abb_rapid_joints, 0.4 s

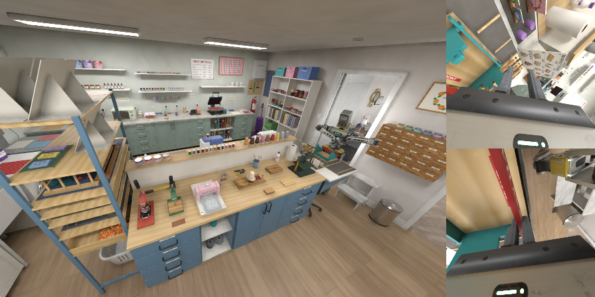R joints 104 -2 -111 118 -97 54 42, 244 98 88, 4 23 -97, -99 17 0, 8. L joints 114 51 -103 107 -64 47 -90, 484 90 290, 31 -64 -71, 51 -52 69, 30. Torso joints 474. Base. Camera 2803 784 1199, -50 -71 -49, -84 55 5
T_ROB_R: MoveAbsJ [104.1,-2.4,-110.9,118.3,-97.1,54.0,42.2], vmax, fine, tool0;
T_ROB_R: g_MoveTo 8.4;
T_ROB_L: MoveAbsJ [114.0,51.5,-103.2,106.8,-64.3,47.4,-90.4], vmax, fine, tool0;
T_ROB_L: g_MoveTo 29.9;
Set_torso [473.9];
Set_base [0.0,0.0,0.0];

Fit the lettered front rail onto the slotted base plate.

T_ROB_R: MoveAbsJ [102.0,-0.4,-111.0,117.0,-94.5,52.6,38.0], vmax, fine, tool0;
T_ROB_R: g_MoveTo 0.0;
T_ROB_L: MoveAbsJ [114.0,51.6,-103.2,106.9,-64.4,47.3,-90.4], vmax, fine, tool0;
